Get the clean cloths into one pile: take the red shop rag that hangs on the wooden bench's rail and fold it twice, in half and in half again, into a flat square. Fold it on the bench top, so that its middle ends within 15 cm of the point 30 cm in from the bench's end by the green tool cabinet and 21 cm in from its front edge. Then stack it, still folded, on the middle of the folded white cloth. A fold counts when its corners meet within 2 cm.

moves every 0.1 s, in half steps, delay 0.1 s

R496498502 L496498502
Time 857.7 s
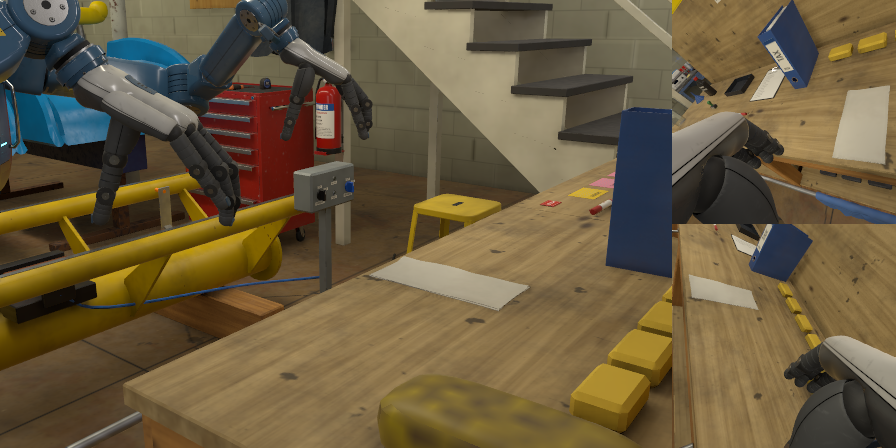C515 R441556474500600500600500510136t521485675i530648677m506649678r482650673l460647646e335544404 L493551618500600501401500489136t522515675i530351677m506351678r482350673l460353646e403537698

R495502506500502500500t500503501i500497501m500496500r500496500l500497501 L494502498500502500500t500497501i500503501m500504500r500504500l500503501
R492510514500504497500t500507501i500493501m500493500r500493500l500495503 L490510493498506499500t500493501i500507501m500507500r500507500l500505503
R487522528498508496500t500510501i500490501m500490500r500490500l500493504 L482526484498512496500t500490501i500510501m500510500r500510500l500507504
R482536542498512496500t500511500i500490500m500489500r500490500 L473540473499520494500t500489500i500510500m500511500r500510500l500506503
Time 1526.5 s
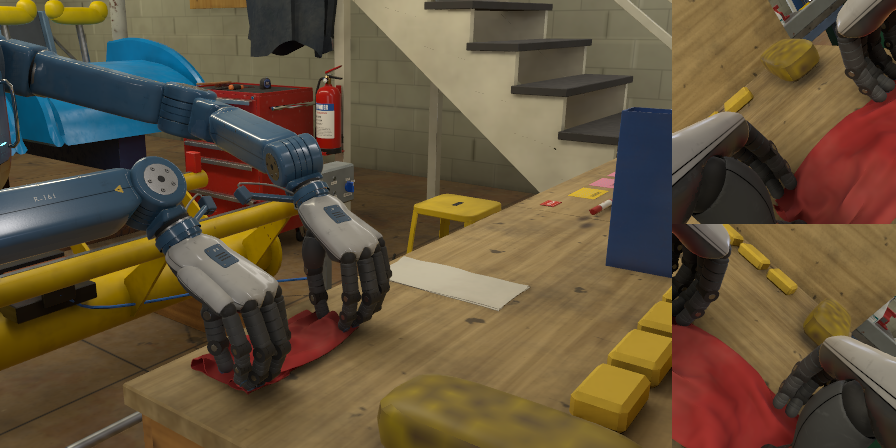C515 R467612472506600497588494452046t521525677i530592678m506592678r483593673l461596655e353551411 L500611515504600495433507574037t521474677i530415678m506416678r482415673l461412655e416542634

L494498505490500490500
R496500505498500496500 L494496508487500488500
R498500503498500496500 L495498506485500489500
L495500504
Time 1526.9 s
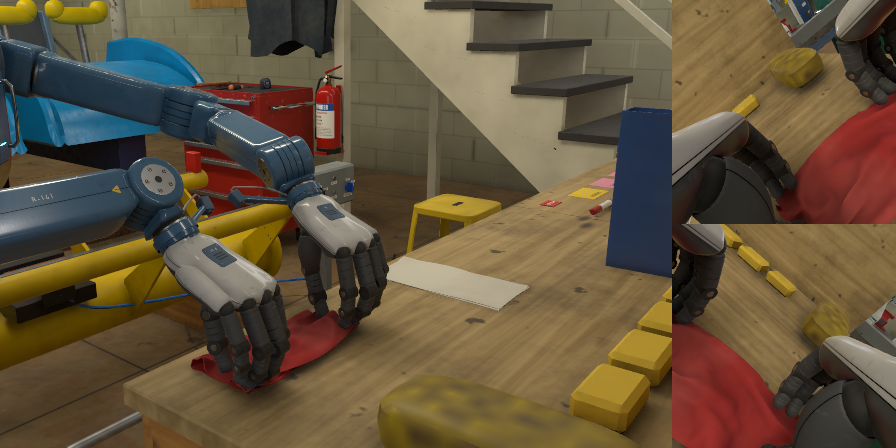C515 R467612472507600496588492452045t521526677i530592678m506592678r483593673l461596655e353550411 L499610516512599488434517573037t522474677i530415678m506416678r482415673l461412655e416544639

L496502502497500498500
R499502502498500499500
hold
Li500495500m500494499l501493500
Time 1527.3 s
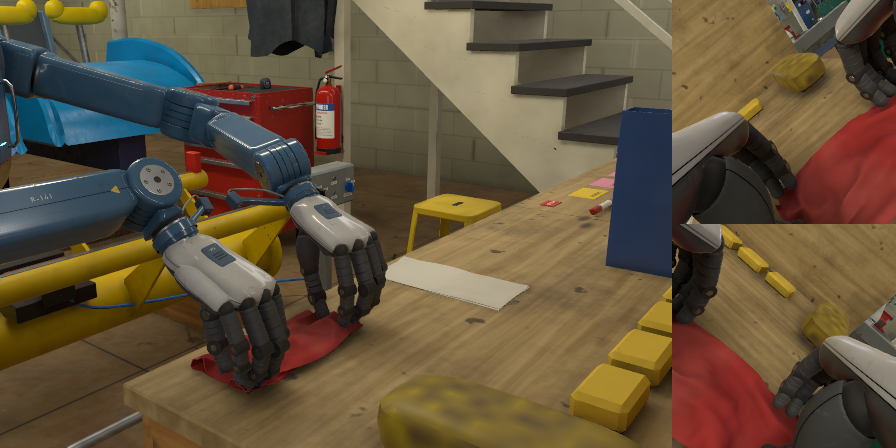C515 R467612472508600496588491452045t522526677i530592678m506592678r483593673l461596655e352550411 L499610516513598486434519572037t521474676i530415678m506416678r482415673l461412655e415546642

Li499495500l500489501
Li499488502m501491501l500489501
Li499488502m501488504l501489500
Li500488502m501488503l501489500
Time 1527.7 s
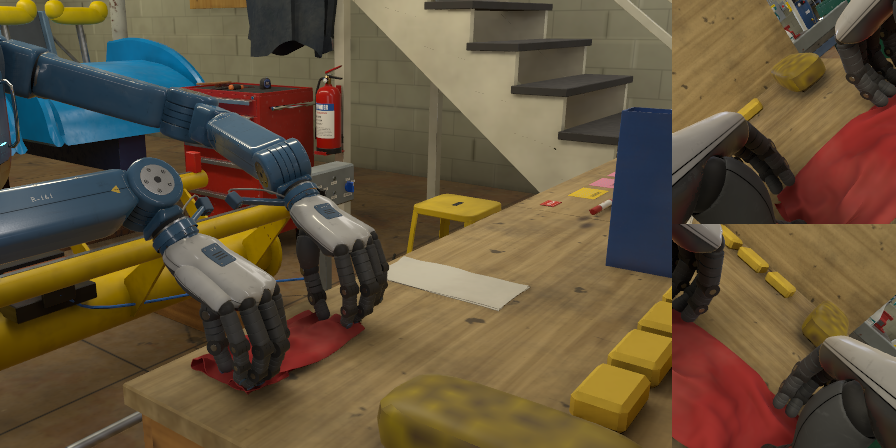C515 R467612472508600496588491453045t522526677i530592678m506592678r483593673l461596655e353550411 L499610516513598486434519573046t521474676i529406679m506408678r482415673l461401656e415546642

Li501488501m500488503l501489499
Li501488501m500488502l502489499
Li501488501m500488502l502489498
Li501488500m500488502l503489498
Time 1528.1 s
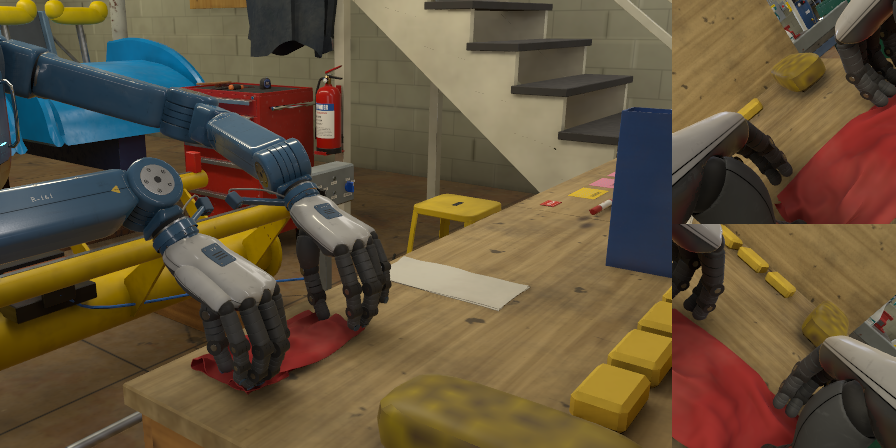C515 R467612472508600496588491452045t522526677i530592678m506592678r483593673l461596655e353550411 L499610516513598486434519573062t521474676i529391681m507391682r482415673l463387655e415546642

Li501488500m500488501l502489498
Li500488499m499488501l501490497
Li500488499m499488500l500490497
Li500488498m500487500l500492498
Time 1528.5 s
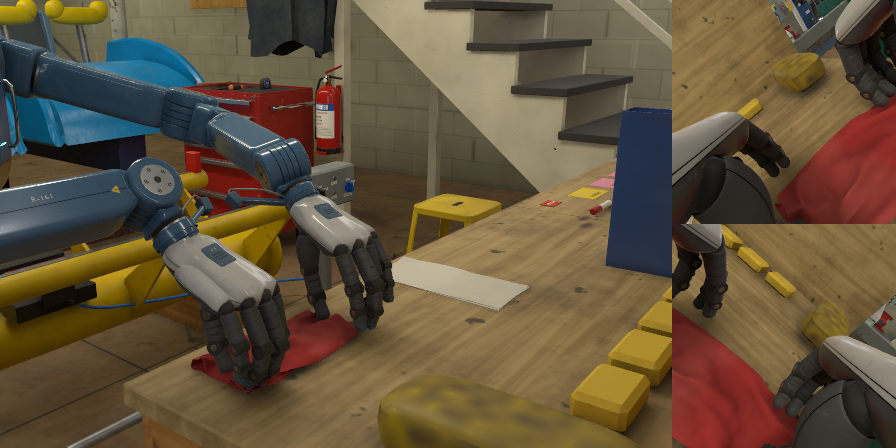C515 R467612472508600496588491452045t522526677i530592678m506592678r483593673l461596655e353551411 L499610516513598486434519573077t521474676i530375681m506376684r482415673l463373653e416546642

Ri500494500m500493501r499493500l500492500 Li501488498m500487500l500496499
Li501488497m500487499l500497500
Ri500494500m500492500r500492500l500492500 Li501488497m500487499l500497499
Ri500495500 Li501488497m500487498l500497499
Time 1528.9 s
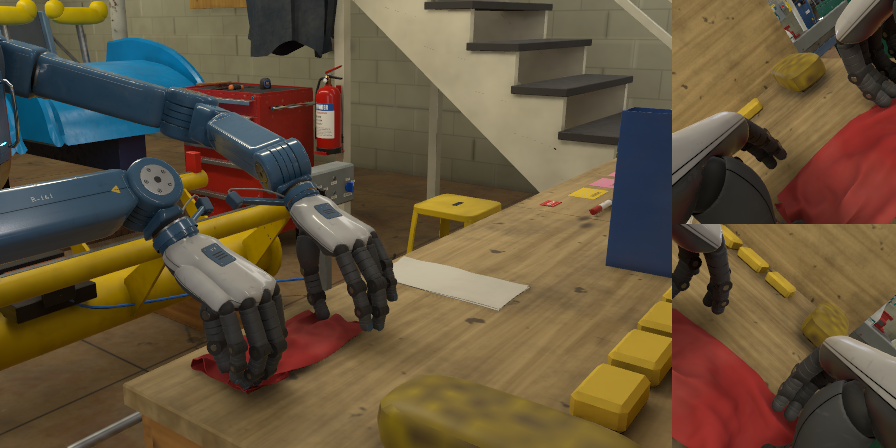C515 R467612472508600496588491452040t522526677i530587678m506586679r482586673l460588655e353551411 L499610516513598486434519573093t521474676i531360678m506359683r482415673l462366651e416546642

Li501488496m500487497l500496498
Li501488496m500487497l500497499
Li501488496m500487497
Li501489495m500488496
